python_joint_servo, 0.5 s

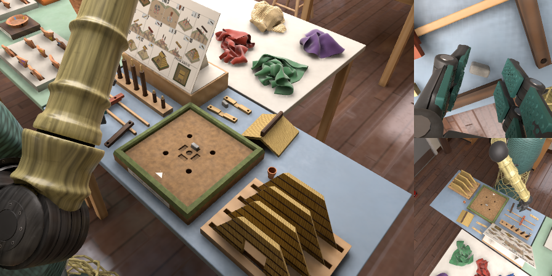R joints 127 -10 45 110 -55 -37 134, 542 195 36, -1 0 -100, -75 -66 1, 41. Torso joints 625. Base. Camera -41 -617 877, 59 37 -72, 53 -85 0
arm.servo_j([2.210, -0.175, 0.782, 1.913, -0.956, -0.639, 2.345])
arm.gripper.move(0.041)
torso.move(0.625)
base.move(0.000, 0.000, 0.000)

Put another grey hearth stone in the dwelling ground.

arm.servo_j([2.214, -0.184, 0.775, 1.916, -0.960, -0.623, 2.362])
